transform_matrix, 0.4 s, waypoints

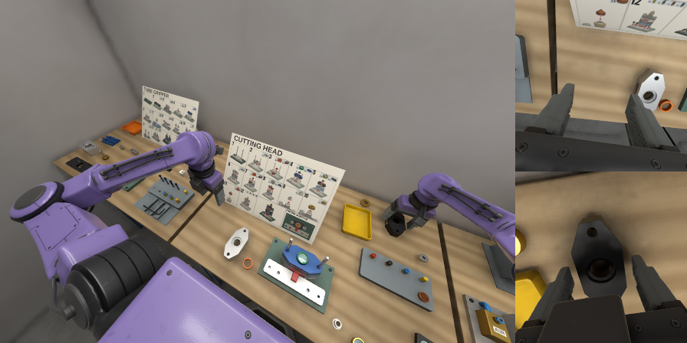R 657 -281 32, 0 0 -100, 6 -100 0, 76. L 335 335 171, 0 0 -100, -6 -100 0, 66. Base. Camera 120 39 651, 59 33 -73, 49 -87 0
right matrix: 0.998 0.057 -0.002 0.657 0.057 -0.998 0.001 -0.281 -0.002 -0.001 -1.000 0.032; gripper: 0.076
left matrix: 0.998 -0.056 0.000 0.335 -0.056 -0.998 0.003 0.335 0.000 -0.003 -1.000 0.171; gripper: 0.066
base: 0.000 0.000 0.000

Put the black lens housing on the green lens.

right matrix: 0.998 0.057 0.001 0.657 0.057 -0.998 0.001 -0.281 0.001 -0.001 -1.000 0.026; gripper: 0.044
